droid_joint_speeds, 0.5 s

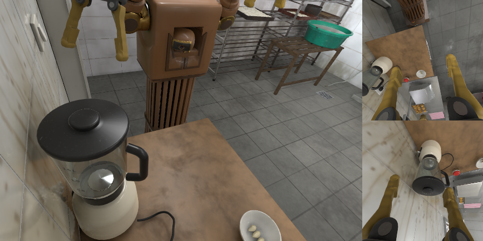R joints 161 -9 -33 88 14 -55 10, 497 -416 446, 32 -28 -91, 66 75 0, 99. L joints 153 -12 25 44 -2 -106 27, 462 34 529, 0 0 -100, 0 100 0, 100. Torso joints 495. Camera 898 -449 623, -62 40 -68, 43 89 13

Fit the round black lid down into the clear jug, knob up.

done
